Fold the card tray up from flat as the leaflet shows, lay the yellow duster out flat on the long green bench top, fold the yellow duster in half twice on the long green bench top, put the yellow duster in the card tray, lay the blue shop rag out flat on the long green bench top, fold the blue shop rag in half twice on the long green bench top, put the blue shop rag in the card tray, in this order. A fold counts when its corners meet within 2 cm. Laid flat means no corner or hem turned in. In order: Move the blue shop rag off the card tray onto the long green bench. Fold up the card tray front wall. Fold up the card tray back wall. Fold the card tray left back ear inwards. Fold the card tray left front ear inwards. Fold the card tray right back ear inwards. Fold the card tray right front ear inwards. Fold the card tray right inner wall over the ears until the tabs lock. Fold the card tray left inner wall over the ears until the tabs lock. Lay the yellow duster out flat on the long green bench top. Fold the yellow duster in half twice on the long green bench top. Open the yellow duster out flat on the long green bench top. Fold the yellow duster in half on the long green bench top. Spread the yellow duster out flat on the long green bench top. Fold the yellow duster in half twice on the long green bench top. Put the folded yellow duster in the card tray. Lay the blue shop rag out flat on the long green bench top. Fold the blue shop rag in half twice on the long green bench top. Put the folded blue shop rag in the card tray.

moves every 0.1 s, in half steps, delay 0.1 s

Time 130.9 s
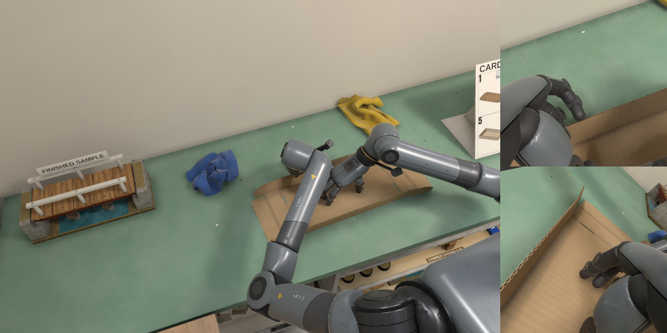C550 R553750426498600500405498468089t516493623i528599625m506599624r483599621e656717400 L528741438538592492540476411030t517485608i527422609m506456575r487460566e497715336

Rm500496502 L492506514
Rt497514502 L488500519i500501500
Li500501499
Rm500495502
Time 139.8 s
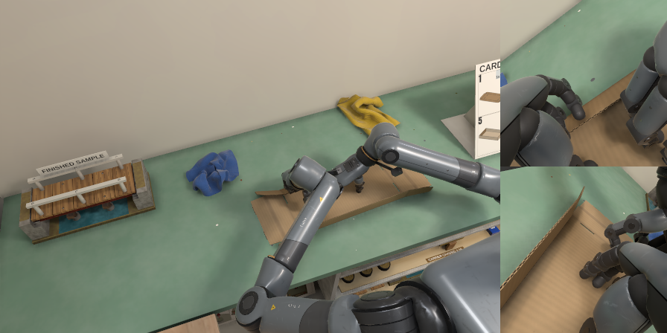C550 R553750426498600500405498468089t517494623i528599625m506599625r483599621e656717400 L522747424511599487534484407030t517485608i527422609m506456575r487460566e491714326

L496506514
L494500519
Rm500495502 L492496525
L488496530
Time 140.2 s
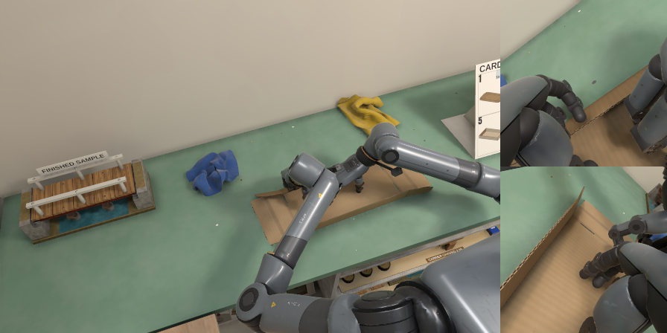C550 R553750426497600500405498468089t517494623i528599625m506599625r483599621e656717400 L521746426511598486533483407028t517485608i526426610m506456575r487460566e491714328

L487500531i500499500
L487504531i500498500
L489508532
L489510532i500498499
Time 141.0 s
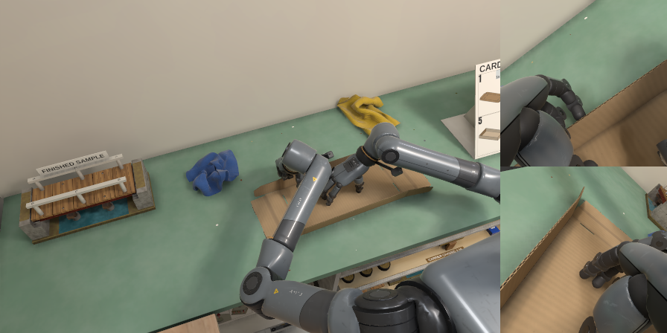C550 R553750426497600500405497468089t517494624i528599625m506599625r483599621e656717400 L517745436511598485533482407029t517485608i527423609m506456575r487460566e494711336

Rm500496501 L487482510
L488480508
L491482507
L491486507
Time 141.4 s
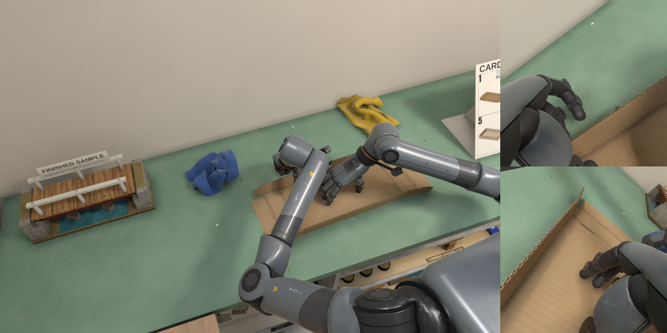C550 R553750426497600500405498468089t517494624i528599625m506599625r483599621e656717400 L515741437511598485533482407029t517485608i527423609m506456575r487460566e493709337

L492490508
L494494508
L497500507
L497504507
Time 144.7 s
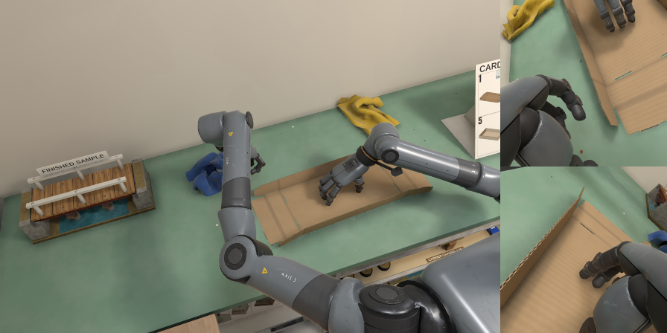C550 R553750426497600500405498468089t517493623i528599625m506599625r483599621e656716400 L477727431477596486418473449029t517485608i527423609m506456575r487460566e485687344

hold
Li500499500
Lt514492503i501493502m500500505r500500501
Lt537474502i503469506m500491529r500501516
Lt549452491i505451499m500449550r499474547
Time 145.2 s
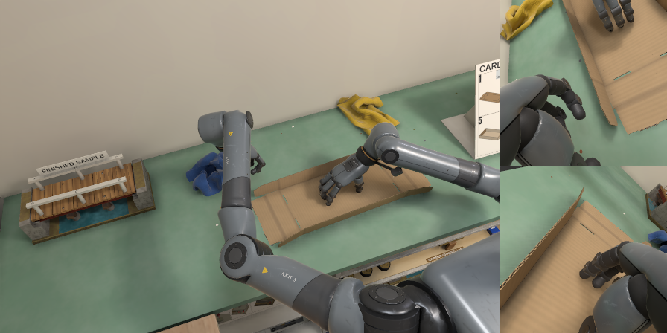C550 R553750426497600500405498468089t517494624i528599625m506599625r483599621e656716400 L477727431477596486418473449028t524482610i527418611m506456578r487460567e485687344

Lt539436474i505451490m500405531r494424546
Rm500497501 Lt507434463i503469486m500405500r492403518
Li502482486r493423488
Lt487479487i501494494
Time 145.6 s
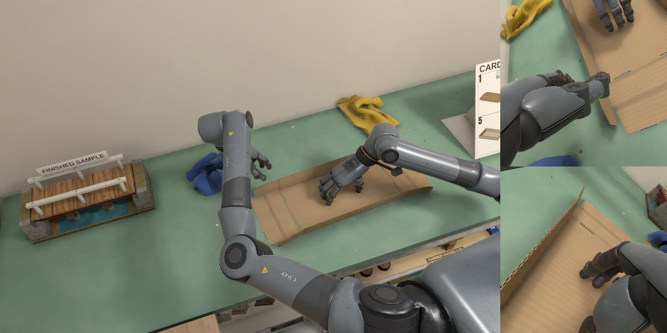C550 R553750426497600500405498468089t517494624i528599625m506599624r483599621e656716400 L477727431477596486418473449031t572411581i532364603m506362615r481379615e485687344

Lt492496501i500501501m500500499
Lt494507510i498513512m500548519r502520512
Lt488515516i498519516m500596500r507575513
Rt497511501m500497502 Lt480520515i498521515m500597460r509600476
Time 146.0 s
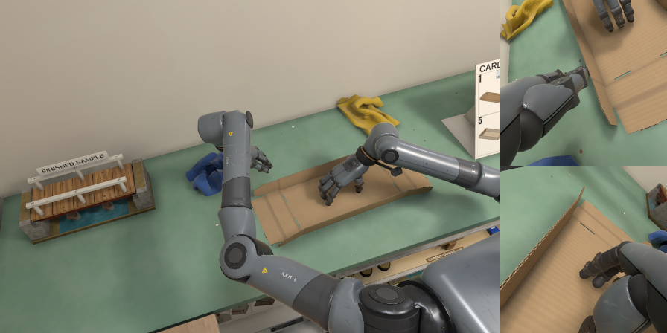C550 R553750426498600500405498468089t517494624i528599625m506599624r483599621e656716400 L477727431477596486418473449013t558403581i532367606m506379622r480372610e485687344

Lt480517512m500560444r506576443
Lt487510505i499509505
Lt495505501i499507504
Lt497502499m500500493r500499493
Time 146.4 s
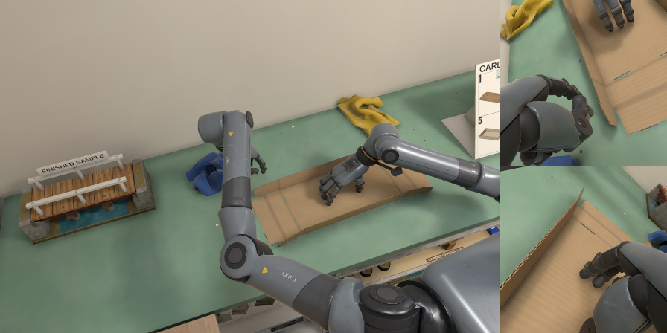C550 R553750426498600500405498468089t517494623i528599625m506599624r483599621e656716400 L477727431477596486418473449000t538421595i530385619m506460571r487463563e485687344

L496506509t498500499m500499495
L495508511496506505500t498500501m500499496
L494512515494512508500t499500500
L490518518493516512500
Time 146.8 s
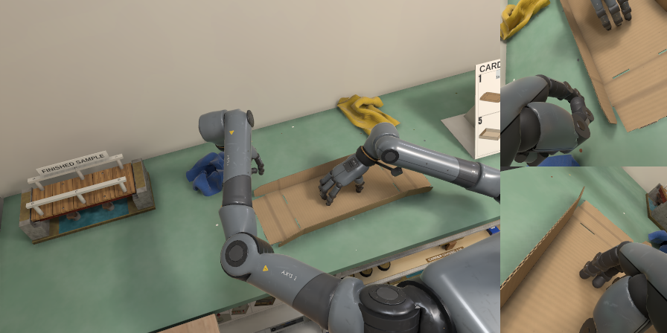C550 R553750426498600500405498468089t517493623i528599625m506599624r483599621e656716400 L477728432474596485417471452000t536422595i530390621m506460565r487463560e486687345

L490524520489518515500
Rt497512502 L491530516494512510500
L495538511
L495542507
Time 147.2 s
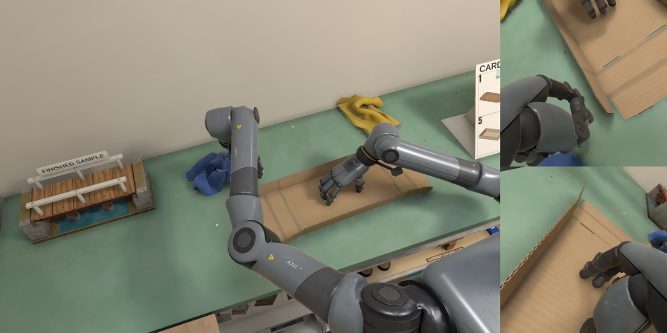C550 R553750426498600500405498468089t517494623i528599625m506600625r483599621e656716400 L476732434465593484416462462000t535423594i530390621m506460565r487463560e489685350

L498540506
L500538500
L499534493
L501522483
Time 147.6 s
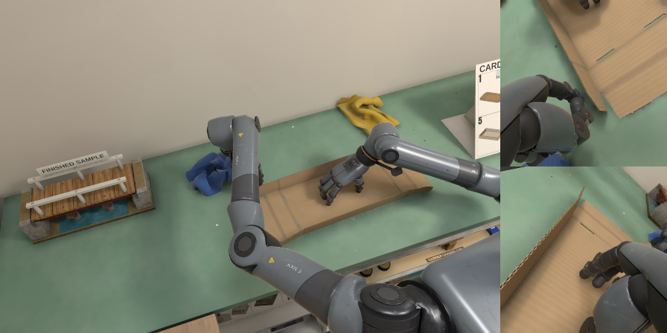C550 R553750426498600500405498468089t517494624i528599625m506600625r483599621e656716400 L476739432465592484416462462000t535423594i530390621m506460565r487463560e490689349

L503510477
L506504474
L513500475
Rt498512502 L516500478e481502468
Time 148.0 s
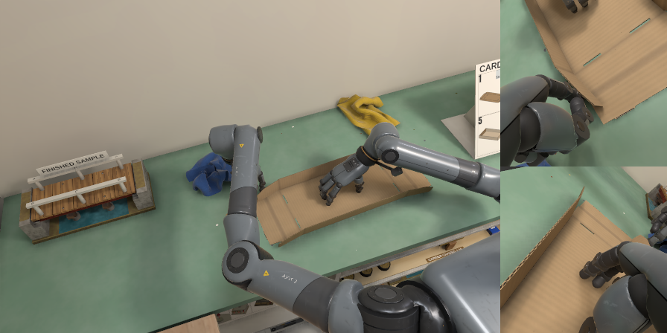C550 R553750426498600500405498468089t517494623i528599625m506599625r483599621e656716400 L477740426465592485416462461000t535423594i530390621m506460565r487463560e486692342

L518500482i500500499
L523500486
L526502489i500499499
L528502494
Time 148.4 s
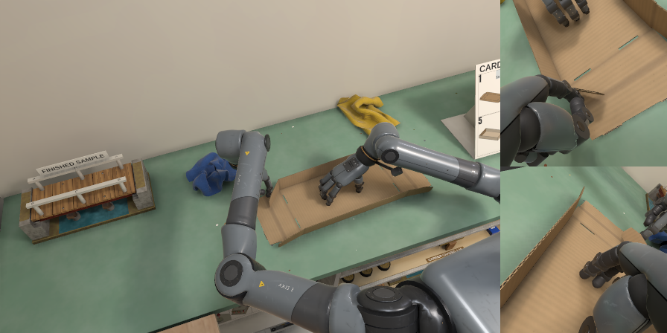C550 R553750426498600500405498468089t517494624i528599625m506599625r483599621e656716400 L483738421465592485416462461000t535423594i529390620m506460565r487463560e482693336

L531502498
L532502502
L532504507
L532506511
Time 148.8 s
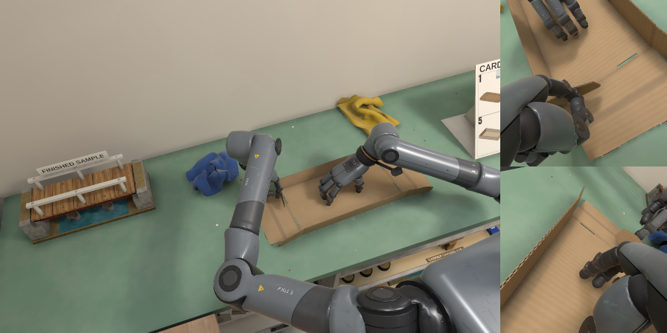C550 R553750426498600500405498468089t517494624i528599625m506599625r483599621e656716400 L490738419465592485416462461000t535423594i530390620m506460565r487463560e482694333

Rm500496501 L532506517
L528506522i500501500
Rt497511501 L526506526
L525508530
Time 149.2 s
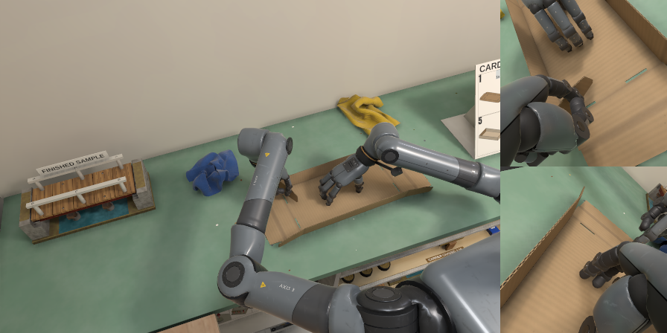C550 R553750426498600500405498468089t517494624i528599625m506599624r483599621e656716400 L497738422465593484416462462000t535423594i529390620m506460565r487463560e483695336

L522508531i500499500
L517510531
Rt498512502 L511510531
Rm500496502 L508510527
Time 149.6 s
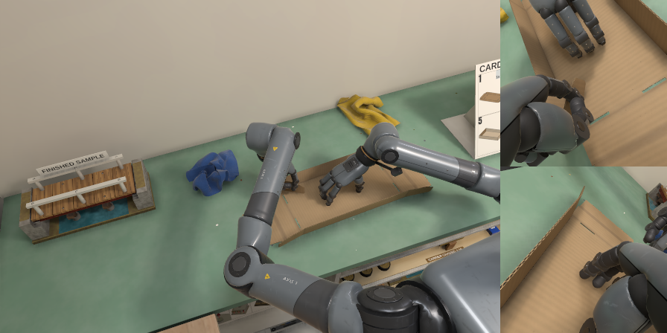C550 R553750426498600500405498468089t517493623i528599625m506599624r483599621e656716400 L502738427465593484416462462000t535423594i530390620m506460565r487463560e486695341

L503506523
L500506515
hold
hold
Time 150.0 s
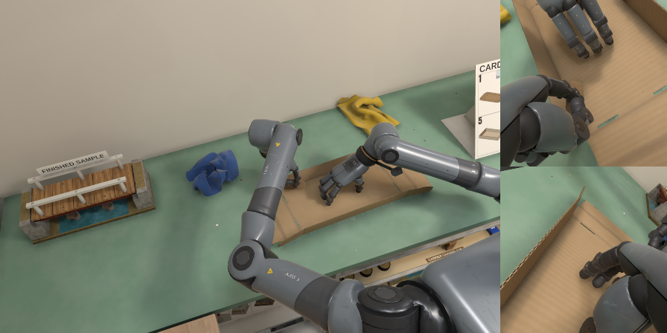C550 R553750426498600500405498468089t517494623i528599625m506600624r483599621e656716400 L503739429465593484416462462000t535423594i530390620m506460565r487463560e488695344

hold
L499506513
Rt498512502 L499506517497500501500
L500508520
L500508520
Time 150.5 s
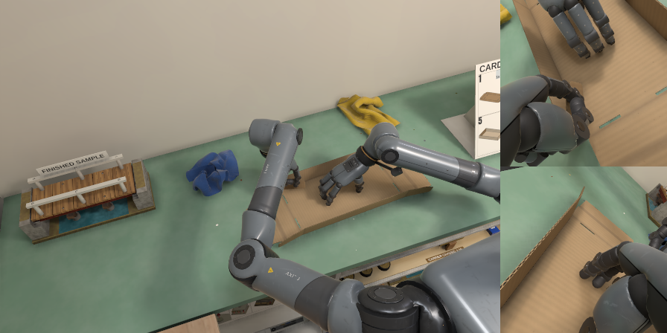C550 R553750426498600500405498468089t517494623i528599625m506599624r483599621e656716400 L503739430465592484416462462000t535423594i530390620m506460565r487463560e489695345

L501508518
Rt498512502 L501508518
hold
hold
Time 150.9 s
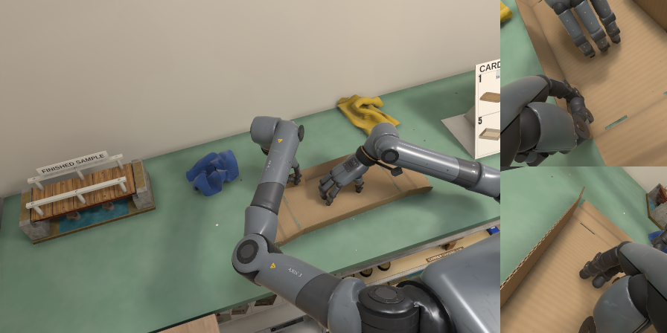C550 R553750426498600500405498468089t517494624i528599625m506599624r483599621e656716400 L504739433465592484416461462000t535423594i530390620m506460565r487463560e491694348

hold
hold
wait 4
L492504492
Rt498511502 L486500477
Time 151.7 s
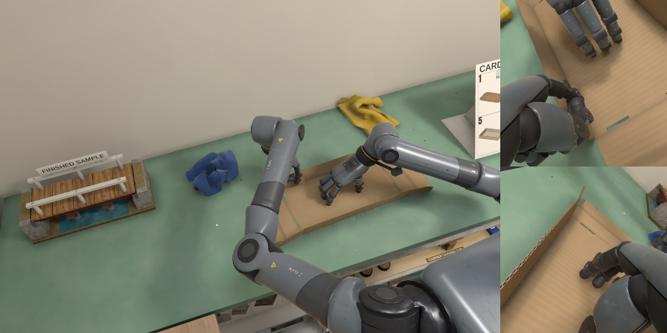C550 R553750426498600500405498468089t517494624i528599625m506599624r483599621e656716400 L504739433465592484416461462000t535423594i530390620m506460565r487463560e491694348

L476496464
L467490458
L460486460
L456482465
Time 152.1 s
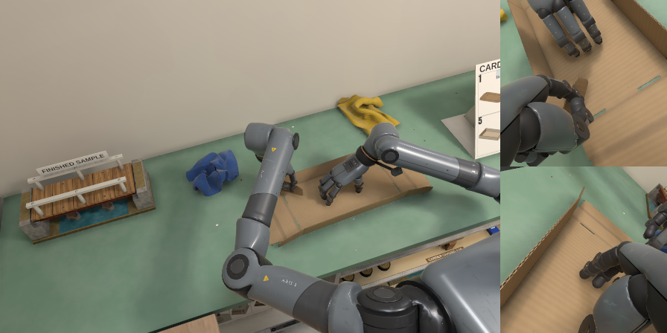C550 R553750426497600500405498468088t517494624i528599625m506599625r483599621e656716400 L499737423465592484416461462000t535423594i530390620m506460565r487463560e486695340

Rt497510501 L457478463
L463478459
L467480454
L472482452
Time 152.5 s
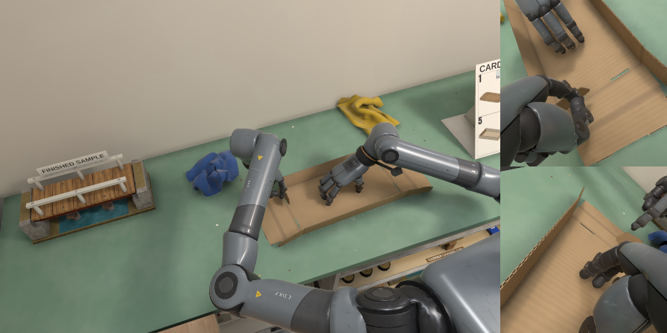C550 R553750426497600500405498468089t517494623i528599625m506599625r483599621e656716400 L491731413465592484416461462000t535423594i530390620m506460565r487463560e480693330

L488490450
L506500448498500499500e483488443
Rm500497502 L516504446
L519506445
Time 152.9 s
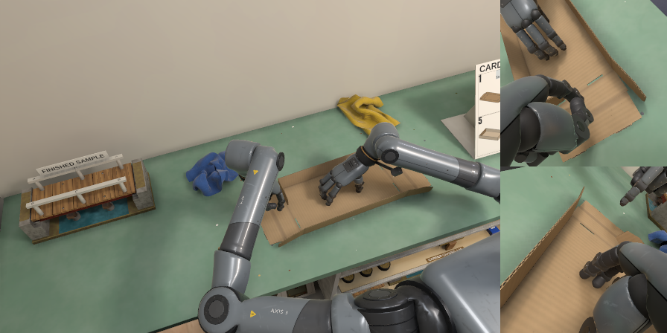C550 R553750426497600500405498468089t517493623i528599625m506599625r483599621e656716400 L490728401465592485416461462000t535423594i530390620m506460565r487463560e475691318

L521508444
L520508446
L518506451
L515506459
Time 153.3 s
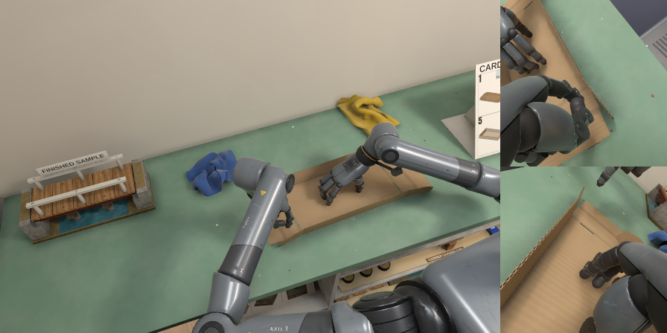C550 R553750426497600500405497468089t517494623i528599625m506599625r483599621e656716400 L495729387465592484416461462000t535423594i530390620m506460565r487463560e473688304

Rt498511502 L510506470
L508506480
hold
Rm500497501 L498506504
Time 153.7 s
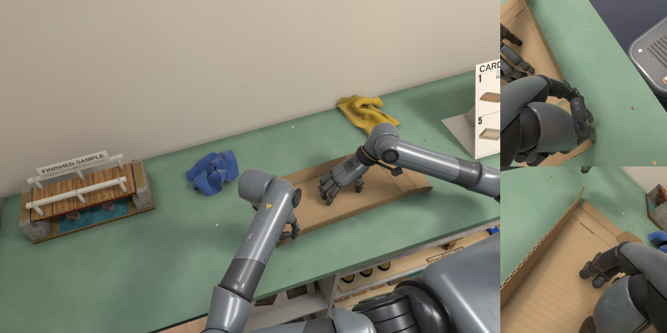C550 R553750426497600500405497468089t517494624i528599625m506599625r483599621e656716400 L498729379465592484416461462000t535423594i530390620m506460565r487463560e473685296

L495504507
hold
L497504507
L496512509
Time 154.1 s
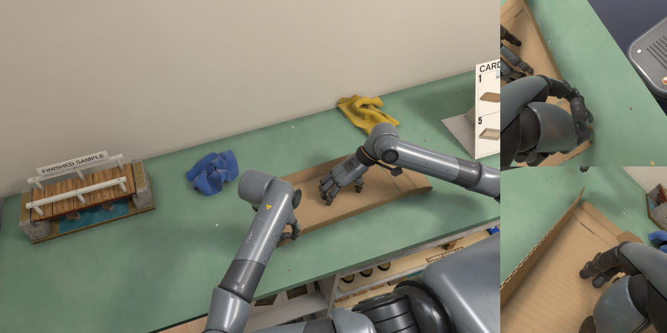C550 R553750426498600500405498468089t517494624i528599625m506599624r483599621e656716400 L498729379465592484416461462000t535423594i530390620m506460565r487463560e473685296

L494522510
L494530510
Rt498510502 L494536510
L494538510
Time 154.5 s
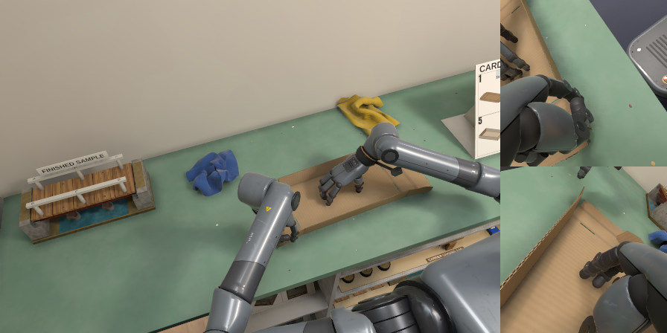C550 R553750426498600500405498468089t517494624i528599625m506599624r483599621e656716400 L498733380465592484416461462000t535423594i530390620m506460565r487463560e473687296

L493538512
Rt498510501 L487532516
Rt498509501 L484522524
L481512531
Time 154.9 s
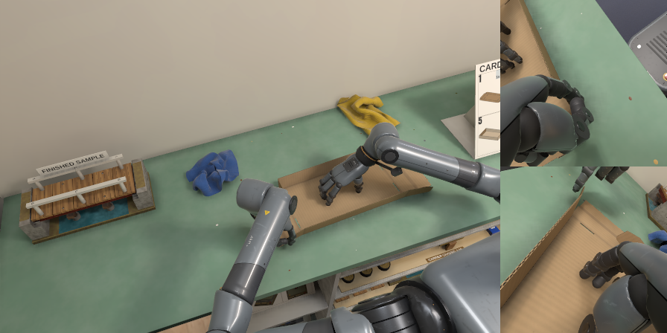C550 R553750426498600500405498468089t517494624i528599625m506599624r483599621e656716400 L496740381465592484416461462000t535423594i530390620m506460565r487463560e474690296

Rm500498502 L481506535
L484504539
L488502540
L491502542
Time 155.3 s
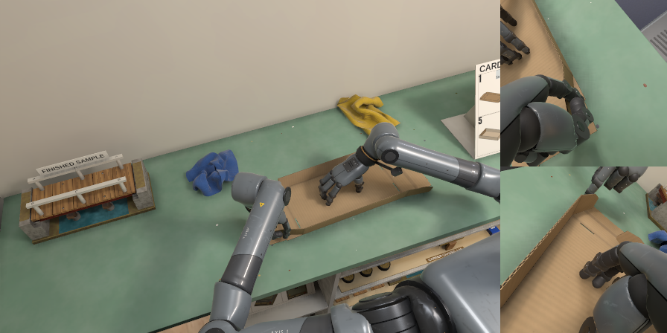C550 R553750426497600500405498468089t517494623i528599625m506599625r483599621e656716400 L493740388465592484416461462000t535423594i530390620m506460565r487463560e474692302

L496502542
L502500542
L507500542
L512502540
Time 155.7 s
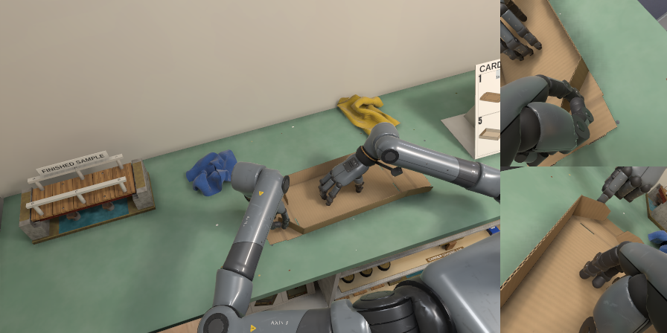C550 R553750426497600500405498468089t517494623i528599625m506599625r483599621e656716400 L493740395465592484416461462000t535423594i530390620m506460565r487463560e475694309

L515502537
L519502534
L523504529
L526504526
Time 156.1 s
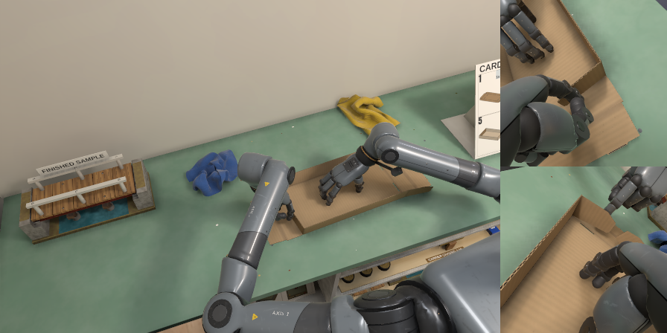C550 R553750426497600500405498468089t517494623i528599625m506599625r483599621e656716400 L497739401465592484416461462000t535423594i530390620m506460565r487463560e477695316

L529504523
L529506519
L531506515
L531506509
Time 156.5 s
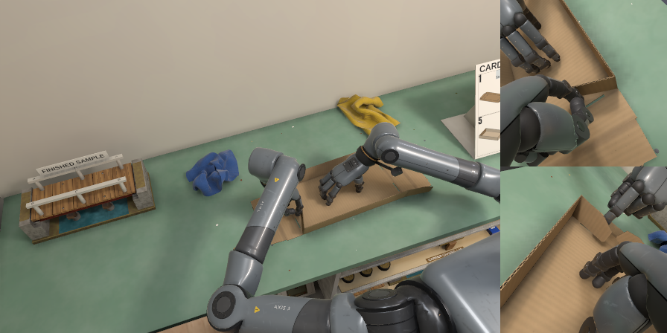C550 R553750426497600500405498468089t517494623i528599625m506599625r483599621e656716400 L504739404465592484416461462000t535423594i530390620m506460565r487463560e479697321

Rt498510502 L533506503
L532506500
L529506497
L525508493
